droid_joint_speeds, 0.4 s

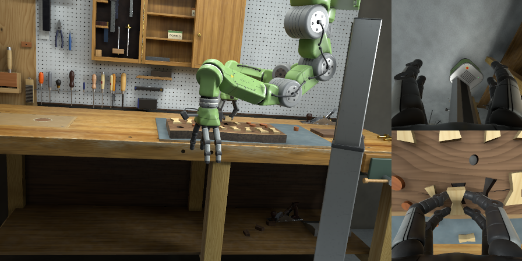R joints 18 -15 78 33 38 -117 -9, 489 -331 960, 0 -2 -100, 86 51 -1, 22, tips 18 -20 146, 18 19 146, -18 21 146, -18 -19 146. L joints 51 -29 72 63 51 -136 131, 311 480 983, -1 0 -100, 65 -76 0, 126, tips 18 74 147, 18 -74 147, -18 -74 147, -18 74 147. Torso joints 840. Base. Camera -87 1599 1315, 35 -91 -22, -92 -38 8

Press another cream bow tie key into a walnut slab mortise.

[-0.03, 0.01, -0.01, -0.01, -0.01, 0.01, 0.01, 0.94, 0.000, -0.004, 0.001, 0.000, 0.009, 0.004, 0.000, 0.008, 0.004, 0.000, -0.006, 0.003, 0.00, 0.00, 0.00, 0.00, 0.00, 0.00, 0.00, 0.00, 0.000, 0.000, 0.000, 0.000, 0.000, 0.000, 0.000, 0.000, 0.000, 0.000, 0.000, 0.000, 0.000, 0.000, 0.000, 0.000]
